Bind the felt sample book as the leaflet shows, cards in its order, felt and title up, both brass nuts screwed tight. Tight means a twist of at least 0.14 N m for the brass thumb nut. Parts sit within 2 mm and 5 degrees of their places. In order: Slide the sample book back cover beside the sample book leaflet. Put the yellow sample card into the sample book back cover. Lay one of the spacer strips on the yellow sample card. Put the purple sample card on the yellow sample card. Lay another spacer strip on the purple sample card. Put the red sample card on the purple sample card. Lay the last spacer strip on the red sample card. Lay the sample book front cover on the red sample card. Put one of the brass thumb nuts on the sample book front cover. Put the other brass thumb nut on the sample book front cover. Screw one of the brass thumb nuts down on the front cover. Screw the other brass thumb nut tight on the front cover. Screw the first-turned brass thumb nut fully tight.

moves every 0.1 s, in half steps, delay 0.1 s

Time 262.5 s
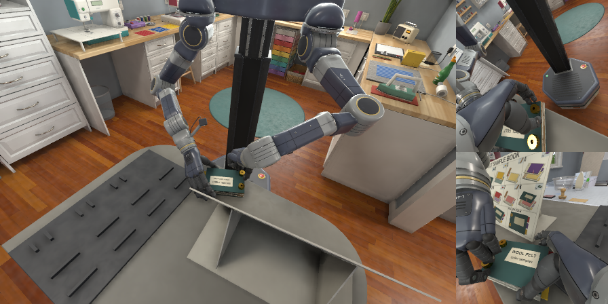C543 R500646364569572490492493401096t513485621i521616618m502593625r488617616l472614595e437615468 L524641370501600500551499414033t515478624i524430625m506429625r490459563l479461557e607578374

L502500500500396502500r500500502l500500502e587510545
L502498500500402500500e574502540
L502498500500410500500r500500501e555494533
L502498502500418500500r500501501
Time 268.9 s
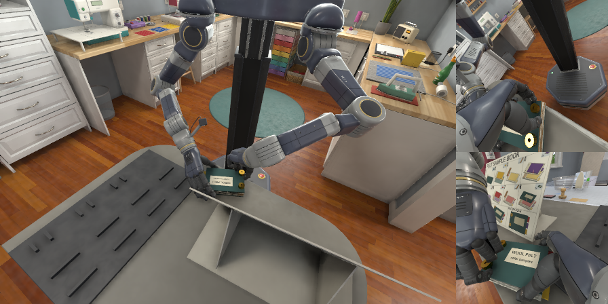C543 R500646364569572490493493400096t513485621i521616618m502593625r488617616l472614595e437614468 L524641371500600500554500416034t515478624i523429626m506429625r490459561l478460556e602579373

L500500500500398500500r500500502e583514546
L500500502500402502500r500500502e569504542
L502498502500408502500l500500501e556498535
L502498500500416500500r500500502e540498526
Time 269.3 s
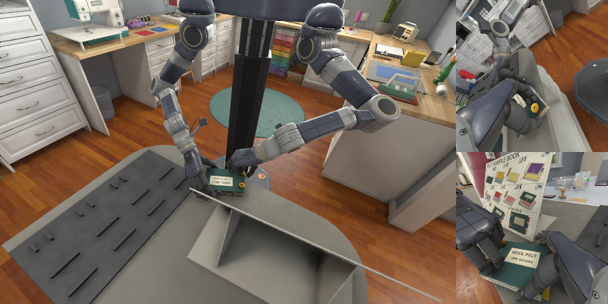C543 R500646364569572490492493401096t513485621i521616618m502593625r488617616l472614595e437614468 L524641371500600500599500483034t515478624i523429626m506429625r490459564l478460558e623581384

L500498502500422500500e522510523
L500498502500422500500r500501502l501501501e511534529
L500500502500418500500e495564538
L500500500500412500500
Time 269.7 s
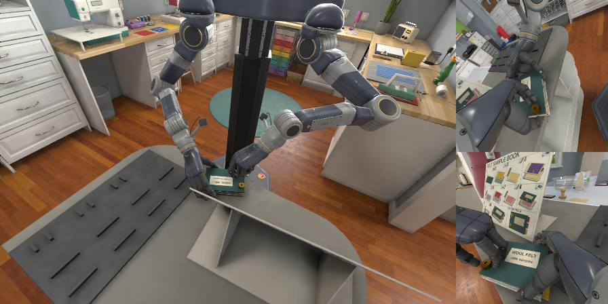C543 R500646364569572490493493400096t513485621i521616618m502593625r488617616l472614595e437614468 L524641371500600501594500534034t516478624i523429626m506429625r490460566l479461559e626584388

L500498498498402500500
L500498498498396498500t499500500
L502500498500394498500e404582525
L504502501500416498500e420552513
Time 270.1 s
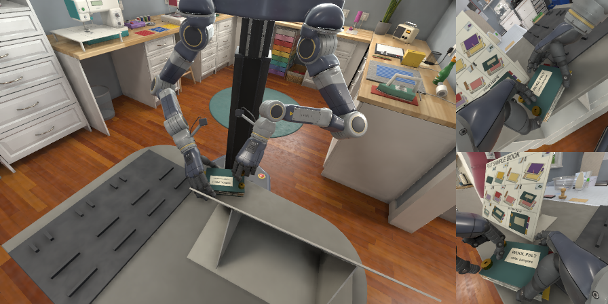C543 R500646364569572490492493401096t513485621i521616618m502593625r488617616l472614595e437615468 L524641370499600501539500592034t515478624i523429626m506429625r490460566l479461560e612608399

L504502503498458498500e456522506
L504502503
hold
hold
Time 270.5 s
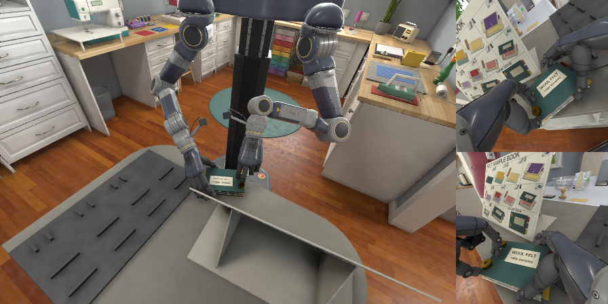C543 R500646364569572490492493401096t513485621i521616618m502593625r488617616l472614595e437614468 L524641370499600500521500598034t515478624i523429626m506429625r490460566l479461560e606611400

hold
hold
Le493516517
Le487530538
Le483534546
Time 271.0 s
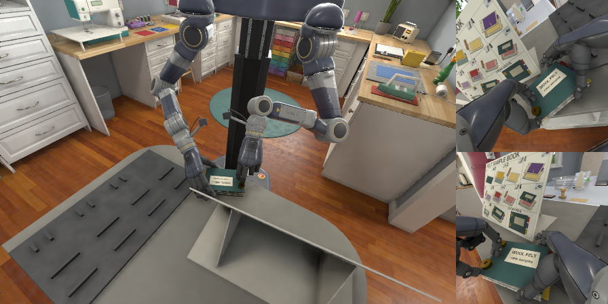C543 R500646364569572490492493400096t513485621i521616618m502593625r488617616l472614595e437614468 L524641370500600500521500598034t515478624i523429626m506429625r490460566l479461560e606612401

Le482528541
hold
hold
L500500502t500498500i500503500m500503500
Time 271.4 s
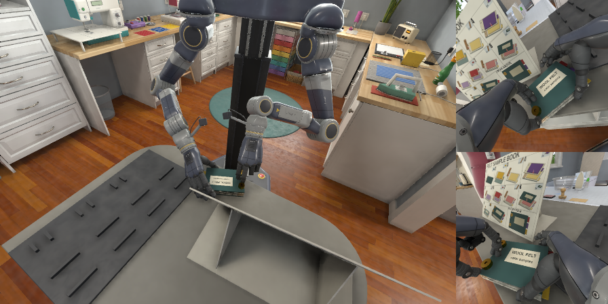C543 R500646364569572490492493401096t513485621i521616618m502593625r488617616l472614595e437615468 L524641370500600500521500598034t515478624i523429626m506429625r490460566l479461560e603618409

L499502504t500489500i500512500m500511500
Lt500488500i500512500m500512500
L502500502500506500500t500490500i500507500m500505500
L500500500500542500500t501499499i500502499
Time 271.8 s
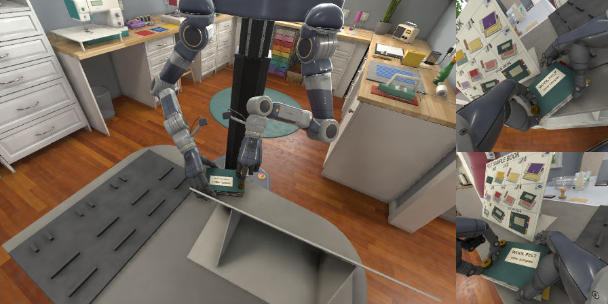C543 R500646364569572490492493401096t513485621i521616618m502593625r488617616l472614595e437615468 L524641371500600500523500597017t514471625i524439626m506439626r490460566l479461560e603618409

L498500500500580500500t501495498i499503499m500501499r500500499l500500499
L500500500500598500500t501490497i499505498m500504498r500500497l500500497
L502500502500602500500t501487496i499506498m500505497e583418450
L502500502502602500500r500500497l501500497e565406437
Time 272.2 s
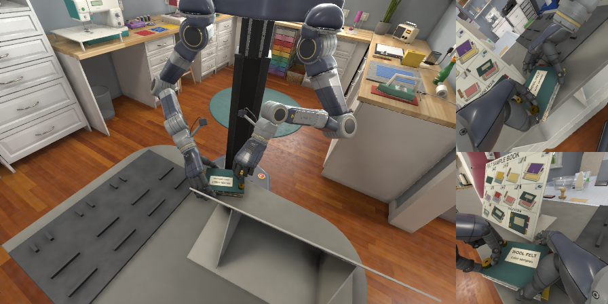C543 R500646364569572490492493401096t513485621i521616618m502593625r488617616l472614595e437614468 L524642371501600500578499562014t516470624i523441625m506439625r491460564l479461557e619606403

L502500502502600500500i499506498m500505498r500500497l501499497
L500500502502596502500
Rt498503501 L500500500502594502500t499489497r500500497l500500498
L500500502500596502500r500500497l500500498
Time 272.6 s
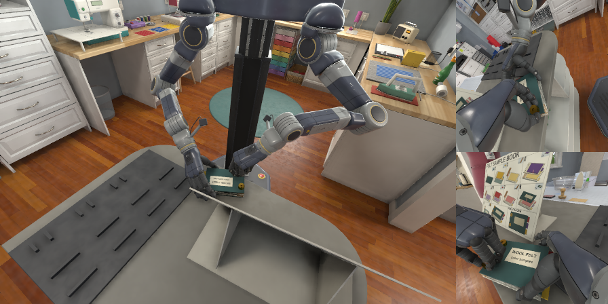C543 R500646364569572490492493401096t513485621i521616618m502593625r488617616l472614595e437614468 L524642371501600500600499504014t516469624i523441625m506440624r491460561l479460555e624592392

L500500502500600502500
L500498502502602502500r499499498l500499498
L500498502502602500500
L500500502500602500500e410472446
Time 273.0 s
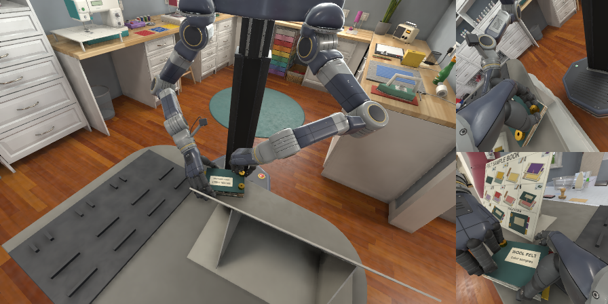C543 R500646364569572490492493401096t513485621i521616618m502593625r488617616l472614595e437614468 L524642371500600500576500436014t516469624i523441625m506440624r490460558l479460552e614587382

L500500502500604500500r500499499l500499499e405466452
L500498502500604500500e402468461
L500498502500602500500e402470471
L500500502500602500500r500499499e406470480
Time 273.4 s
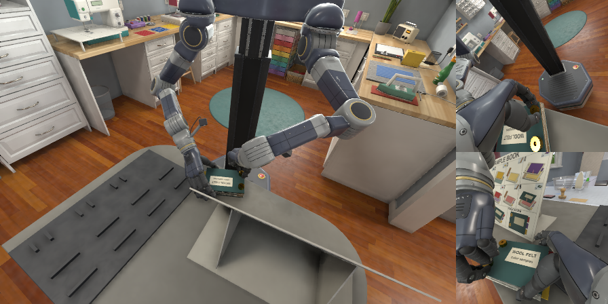C543 R500646364569572490492493401096t513485621i521616618m502593625r488617616l472614595e437614468 L524642371500600500511500401014t516469624i523441625m506440624r490459557l478459551e595581372

L499500504500604500500e411470487
L499500504500604498500e420472493
L499500504500596498500t498489497r500499499e430458493
L499500504500560498500e456464494
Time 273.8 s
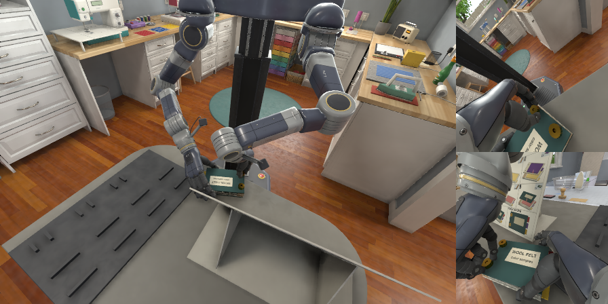C543 R500646364569572490492494401096t513485621i521616618m502593625r488617616l472614595e437614468 L524642371500600500434500425014t516469624i523441625m506440624r490458556l478459551e575572368

L499500504500522500500e482484499
hold
L502500502500502500500
Lt499493498i500504499m500503499
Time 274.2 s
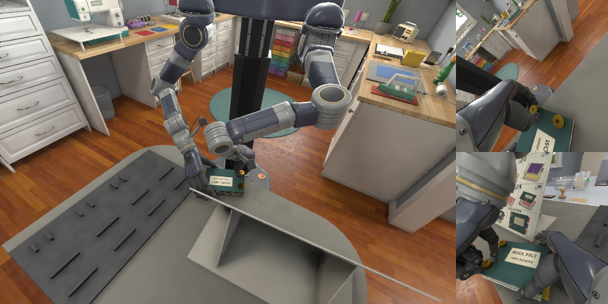C543 R500646364569572490492493401096t513485621i521616618m502593625r488617616l472614595e437614468 L524642371500600500427500432014t515469624i523441625m506440624r490457556l478459551e573569368

L502498502t500498500i500501500m500501500
L502496502500494500500t500501500i500499500m500499500
L502496502500456500500t500502500i499498500m500498500
Rt499504501 L500498502500418500500t500503500i500497500m500497500e549520499
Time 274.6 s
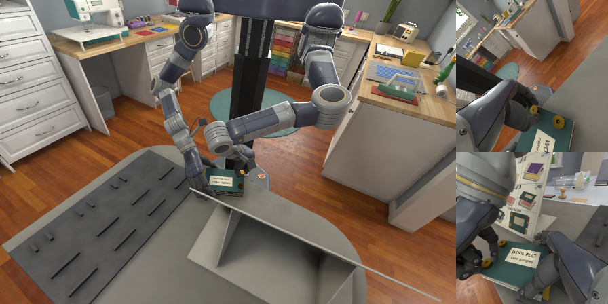C543 R500646364569572490492494401096t513485621i521616618m502593625r488617616l472614595e437614468 L524641371500600500430500428017t516471624i524440625m506438625r490457556l478459551e573569368

L500500502500400500500t500504500i500496500m500496500e569522503
L500498500500396502500t500507500i500489500m500492500r500500503l500500503e582524507
L502498500500396502500i500491500r500501504l500501503e593526515
L502500502502396500500t500502500r500502507l501502506e598528522
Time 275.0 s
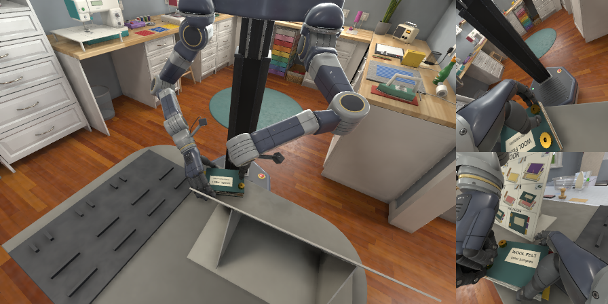C543 R500646364569572490492493401096t513485621i521616618m502593625r488617616l472614595e437614468 L524641371500600499498499400030t515477624i523432625m506432625r490458557l478459553e586574369

L502500502502396500500m500498500r500501504l500502504e598526531
L500498500500396500500r500500504l500500503e598524539
L500498500498396500500r500500502l500500502e593518544
L502500502500396502500r500500502e585510545
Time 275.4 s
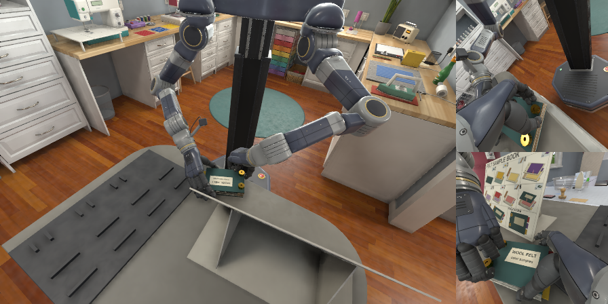C543 R500646364569572490492493401096t513485621i521616618m502593625r488617616l472614595e437614468 L524641371501600500576499435034t515477624i523429625m506429625r490459564l478460558e612580377

L502500502500402502500r500501502l500501502
L502498502500410500500l500500501
L500498502500416500500
L500500502500420500500e523538539
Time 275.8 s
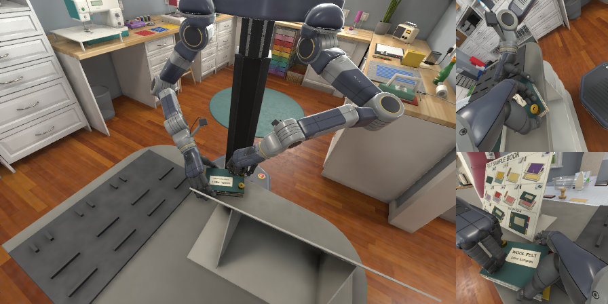C543 R500646364569572490492493401096t513485621i521616618m502593625r488617616l472614595e437614468 L524641371501600500600499498034t515477624i523429625m506429625r490460566l478461559e625580385

L500500502500420500500e509572551
L500500500500416500500
L500500500498408500500
L500498498498400500500
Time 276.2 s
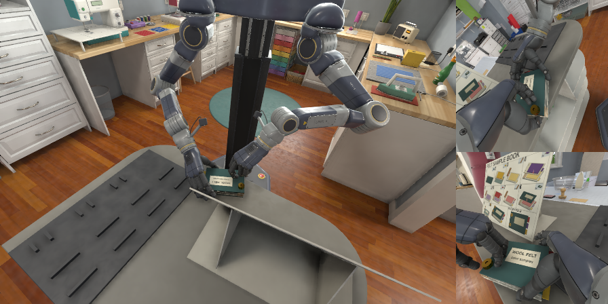C543 R500646364569572490492493401096t513485621i521616618m502593625r488617616l472614595e437614468 L524641371500600501582500557034t515477624i523429625m506429625r490460566l478461559e623597396

L502498498500396498500
L504500501500396498500e404576525
L504502503498422498500e422546512
L504502503498462498500
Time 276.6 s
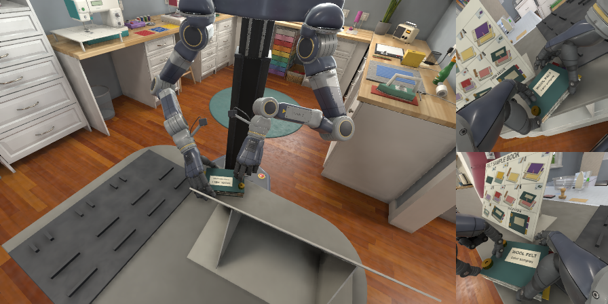C543 R500646364569572490492493401096t513485621i521616618m502593625r488617616l472614595e437614468 L524641371498600500526500597034t515477624i523429625m506429625r490460566l478461559e607613402

hold
hold
L502502502
hold
hold
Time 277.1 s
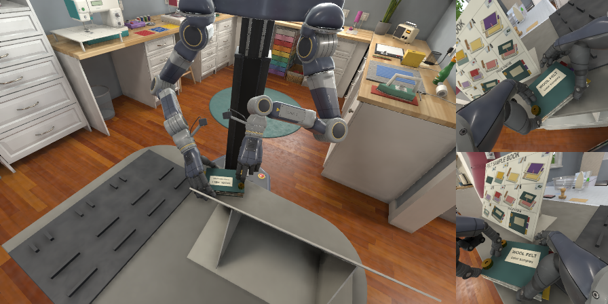C543 R500646364569572490492493401096t513485621i521616618m502593625r488617616l472614595e437614468 L524641371499600500521500598034t515477624i523429625m506429625r490460566l478461559e605613403

L500502502
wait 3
Rt500502501m500499500
R502498500t500499500m500501500
Rt500498499i500502499m500502500r500502499l500502499
Rt500497498i500504498m500503500r500504497l500503497
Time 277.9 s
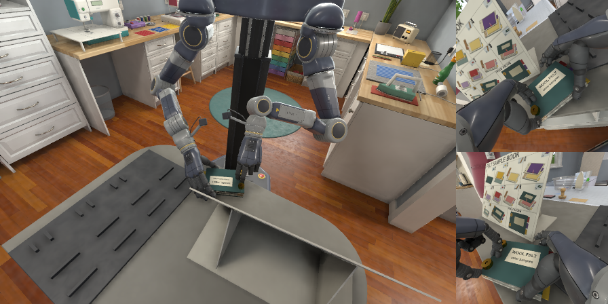C543 R500646364569572490492493401096t513484621i521616618m502594625r488617616l472614595e437614468 L524641371500600500521500598034t515477624i523429625m506429625r490460566l478461559e605613403

R502498502t498496497i500505496m500504500r500505496l500504496
Rt498495497m500509500
Rt502498499i500500499m501516497r500500501l499502498
Ri500497503m502516496r500497503l499500501
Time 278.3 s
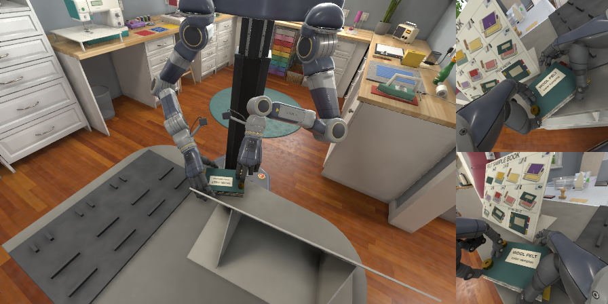C543 R500646364569572490492493401096t512479618i521621614m502604624r488622612l472615594e437614468 L524641371500600500521500598034t515477624i523429625m506429625r490460566l478461559e605613403

Rt503501501i500495504m502510496r500494504l500498502
Ri500494504r500494503l500497502
hold
hold
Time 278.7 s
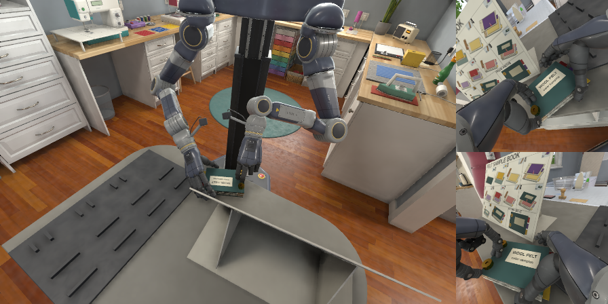C543 R500646364569572490492493401096t515480619i521614619m504614621r488615616l472612597e437614468 L524641371500600500521500598034t515477624i523429625m506429625r490460566l478461559e605613403

R497496504500498500500
R493490505500496500500
R489488504500496500500
R487488504500496500500
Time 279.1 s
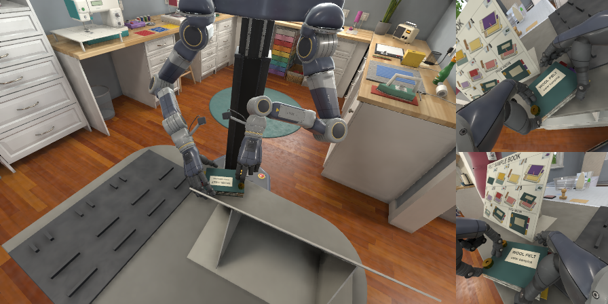C543 R499644365569572491494493400096t515480619i521614619m504614620r488615617l472612597e435613468 L524641371500600500521500598034t515477624i523429625m506429625r490460566l478461559e605613403

R491490504498496500500
hold
hold
Rt500499500m500498502
Rt500502501m500494501
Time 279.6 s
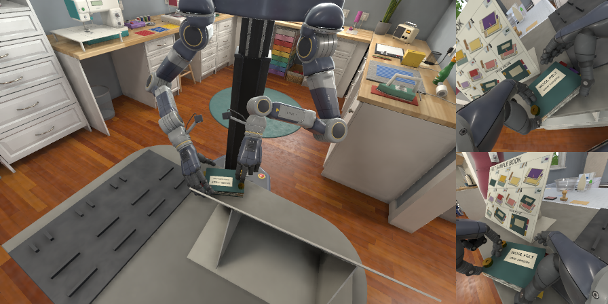C543 R498643365569572492496493400096t515480619i521614619m504614621r488615617l472612597e433611468 L524641371500600500521500598034t515477624i523429625m506429625r490460566l478461559e605613403

Rt500508503m500493501
Rt501505502m500493501
Rt501503502m500494501
Rt501501501m500494501
